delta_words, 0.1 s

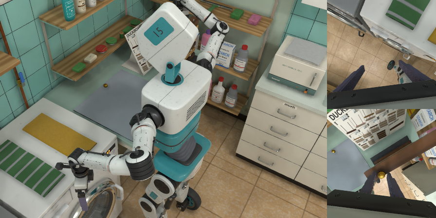R 126 1111 1756, 0 100 0, 95 0 33, 40. L -278 1307 771, 0 100 -1, -9 1 100, 128. Base. Camera 2254, 3 71 71, 100 -5 0

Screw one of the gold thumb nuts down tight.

R right 0 close 3 L right 0 B500500500
